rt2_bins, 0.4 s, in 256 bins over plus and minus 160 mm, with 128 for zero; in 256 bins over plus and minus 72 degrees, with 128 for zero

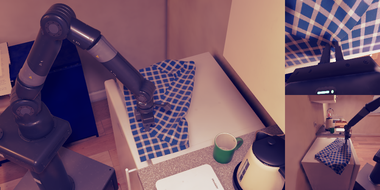R 219 -472 865, -1 1 -100, -77 -64 0, 16. Camera -564 -896 2038, 59 33 -74, 44 -90 -5

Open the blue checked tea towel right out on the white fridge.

0 128 128 128 128 128 128 249
